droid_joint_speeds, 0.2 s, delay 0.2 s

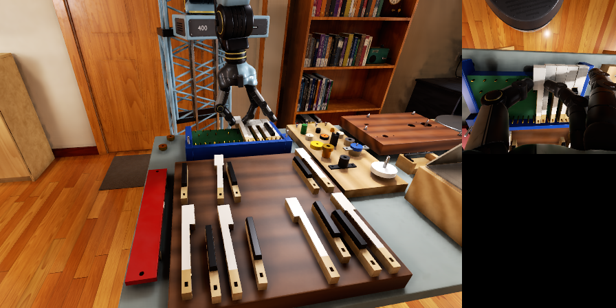R joints 17 42 7 136 -7 4 -79, 478 -51 36, 0 8 -100, 27 96 8, 19, tips 0 -23 176, 30 101 174, 0 19 178, -30 107 171. Torso joints 580. Camera 1136 -387 337, -78 37 -51, 42 91 1

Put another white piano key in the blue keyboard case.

[0.00, 0.00, 0.00, 0.00, 0.00, 0.00, 0.00, 0.84, 0.000, -0.019, 0.002, 0.000, 0.000, 0.000, 0.000, 0.017, 0.001, 0.000, 0.000, 0.000, 0.000]
